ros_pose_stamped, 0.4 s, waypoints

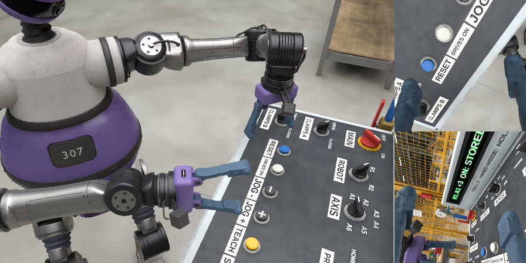R 539 293 1100, 32 95 -4, -1 -4 -100, 100. L 362 471 1057, 0 0 -100, 0 -100 0, 100. Camera 895 69 1602, -70 28 -66, 37 93 0
right_pose: {position: {x: 0.5391, y: 0.2931, z: 1.1000}, orientation: {x: -0.712, y: 0.114, z: -0.113, w: 0.684}}
right_gripper: {position: 0.1000}
left_pose: {position: {x: 0.3620, y: 0.4708, z: 1.0570}, orientation: {x: 1.000, y: 0.001, z: 0.000, w: 0.002}}
left_gripper: {position: 0.0996}

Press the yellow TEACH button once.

right_pose: {position: {x: 0.5380, y: 0.2911, z: 1.1062}, orientation: {x: -0.710, y: 0.113, z: -0.113, w: 0.685}}
left_pose: {position: {x: 0.3622, y: 0.4709, z: 1.0567}, orientation: {x: 1.000, y: 0.001, z: 0.000, w: 0.002}}
left_gripper: {position: 0.1000}
